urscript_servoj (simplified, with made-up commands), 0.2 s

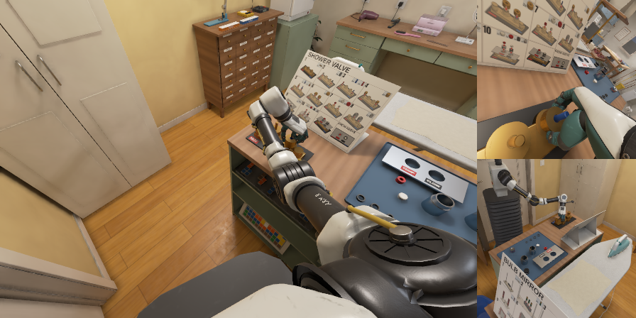R joints 43 17 52 -24 -105 102, 500 -487 64, 1 0 -100, -48 -88 0, 43, tips 12 17 124, 24 74 125, 6 75 125, -10 42 56, -22 42 51. Torso joints 405. Base. Head -25 50. Camera 66 -36 643, 57 -27 -77, -42 -91 0
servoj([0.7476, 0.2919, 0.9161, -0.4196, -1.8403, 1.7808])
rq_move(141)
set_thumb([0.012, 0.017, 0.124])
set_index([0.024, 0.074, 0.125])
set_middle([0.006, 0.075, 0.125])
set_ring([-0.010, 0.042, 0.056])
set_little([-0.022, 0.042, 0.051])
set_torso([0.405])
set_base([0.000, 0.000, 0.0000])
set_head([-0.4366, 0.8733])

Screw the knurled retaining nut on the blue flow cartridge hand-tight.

servoj([0.9125, 0.2851, 0.6267, -0.3910, -1.8727, 2.0551])
rq_move(180)
set_thumb([0.019, 0.050, 0.115])
set_index([0.022, 0.059, 0.121])
set_middle([0.005, 0.059, 0.120])
set_ring([-0.010, 0.043, 0.055])
set_little([-0.021, 0.041, 0.052])
set_base([0.000, 0.000, -0.0001])
set_head([-0.4354, 0.8731])
